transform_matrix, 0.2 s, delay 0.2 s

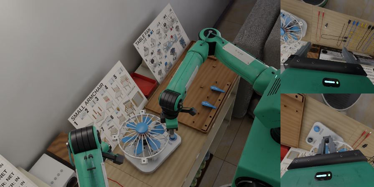R 460 -43 205, 0 0 -100, -50 86 1, 13. L 537 335 428, 0 0 -100, 0 100 0, 110. Base. Camera 140 598 1322, 37 -53 -76, -87 -47 -10
right matrix: -0.864 -0.503 -0.003 0.460 -0.503 0.864 0.004 -0.043 0.001 0.005 -1.000 0.205; gripper: 0.013
left matrix: -1.000 -0.001 -0.002 0.537 -0.001 1.000 -0.002 0.335 0.002 -0.002 -1.000 0.428; gripper: 0.110
base: 0.000 0.000 0.000

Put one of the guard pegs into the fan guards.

right matrix: -0.864 -0.503 -0.005 0.460 -0.503 0.864 0.003 -0.043 0.003 0.005 -1.000 0.196; gripper: 0.000
left matrix: -1.000 -0.001 -0.002 0.537 -0.001 1.000 -0.001 0.335 0.002 -0.001 -1.000 0.428
